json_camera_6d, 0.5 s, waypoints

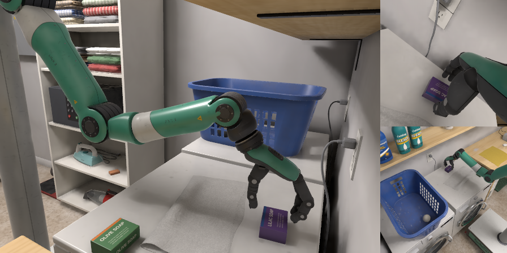R 205 195 631, -3 96 29, 93 13 -33, 76, tips 22 9 153, 30 106 155, 6 106 155. Camera 425, 2 -96 -29
{"arm": {"position": [0.205, 0.195, 0.631], "rotation": [0.358, -0.264, 0.895, 0.933, 0.132, -0.334], "gripper": 0.076, "thumb": [0.022, 0.009, 0.153], "index": [0.030, 0.106, 0.155], "middle": [0.006, 0.106, 0.155]}}

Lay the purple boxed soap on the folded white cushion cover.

{"arm": {"position": [0.209, 0.233, 0.640], "rotation": [0.358, -0.263, 0.896, 0.933, 0.124, -0.337], "gripper": 0.076, "thumb": [0.022, 0.009, 0.153], "index": [0.030, 0.106, 0.155], "middle": [0.006, 0.106, 0.155]}}
